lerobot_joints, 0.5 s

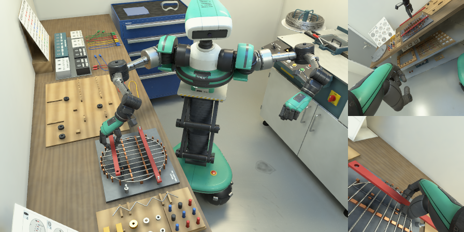R joints 97 42 -81 79 50 -99 90, 638 -308 95, 0 1 -100, 52 -86 -1, 13, tips 16 33 124, 24 61 125, 7 60 125, -10 43 56, -22 42 51. L joints 74 112 -54 112 129 -71 -46, 371 421 163, 1 0 -100, -68 73 -1, 5, tips 18 -32 106, 18 -61 108, 6 -44 74, -10 -41 66, -22 -39 59. Torso joints 217. Base. Camera 1446 130 965, -76 -16 -63, -22 98 1
{"right_j1.pos": 96.8, "right_j2.pos": 42.4, "right_j3.pos": -80.6, "right_j4.pos": 78.9, "right_j5.pos": 49.8, "right_j6.pos": -98.7, "right_j7.pos": 89.7, "right_grip.pos": 13, "right_thumb_x.pos": 16.0, "right_thumb_y.pos": 32.7, "right_thumb_z.pos": 124.1, "right_index_x.pos": 23.8, "right_index_y.pos": 60.5, "right_index_z.pos": 125.4, "right_middle_x.pos": 7.1, "right_middle_y.pos": 60.1, "right_middle_z.pos": 125.5, "right_ring_x.pos": -10.1, "right_ring_y.pos": 43.0, "right_ring_z.pos": 55.8, "right_little_x.pos": -22.0, "right_little_y.pos": 42.1, "right_little_z.pos": 50.8, "left_j1.pos": 74.3, "left_j2.pos": 111.8, "left_j3.pos": -54.3, "left_j4.pos": 111.9, "left_j5.pos": 129.1, "left_j6.pos": -70.9, "left_j7.pos": -46.0, "left_grip.pos": 5, "left_thumb_x.pos": 17.8, "left_thumb_y.pos": -32.4, "left_thumb_z.pos": 106.0, "left_index_x.pos": 18.2, "left_index_y.pos": -61.4, "left_index_z.pos": 108.3, "left_middle_x.pos": 6.4, "left_middle_y.pos": -43.6, "left_middle_z.pos": 74.0, "left_ring_x.pos": -9.5, "left_ring_y.pos": -40.5, "left_ring_z.pos": 65.6, "left_little_x.pos": -21.5, "left_little_y.pos": -39.4, "left_little_z.pos": 59.2, "t1.pos": 217.3, "forward.pos": 0.0, "left.pos": 0.0, "turn_left.pos": 0.0}

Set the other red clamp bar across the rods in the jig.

{"right_j1.pos": 96.8, "right_j2.pos": 34.6, "right_j3.pos": -81.2, "right_j4.pos": 70.8, "right_j5.pos": 48.3, "right_j6.pos": -97.1, "right_j7.pos": 89.9, "right_grip.pos": 0, "right_thumb_x.pos": 18.2, "right_thumb_y.pos": 52.8, "right_thumb_z.pos": 117.0, "right_index_x.pos": 21.8, "right_index_y.pos": 50.5, "right_index_z.pos": 122.1, "right_middle_x.pos": 6.1, "right_middle_y.pos": 50.1, "right_middle_z.pos": 121.3, "right_ring_x.pos": -10.2, "right_ring_y.pos": 43.2, "right_ring_z.pos": 55.7, "right_little_x.pos": -21.4, "right_little_y.pos": 41.7, "right_little_z.pos": 51.1, "left_j1.pos": 74.3, "left_j2.pos": 111.8, "left_j3.pos": -54.2, "left_j4.pos": 111.9, "left_j5.pos": 129.3, "left_j6.pos": -71.0, "left_j7.pos": -46.1, "left_grip.pos": 6, "left_thumb_x.pos": 17.9, "left_thumb_y.pos": -31.7, "left_thumb_z.pos": 106.5, "left_index_x.pos": 18.2, "left_index_y.pos": -60.6, "left_index_z.pos": 108.3, "left_middle_x.pos": 6.4, "left_middle_y.pos": -43.5, "left_middle_z.pos": 74.1, "left_ring_x.pos": -9.6, "left_ring_y.pos": -40.2, "left_ring_z.pos": 65.3, "left_little_x.pos": -21.1, "left_little_y.pos": -39.7, "left_little_z.pos": 58.4, "t1.pos": 216.5, "forward.pos": 0.0, "left.pos": 0.0, "turn_left.pos": 0.0}
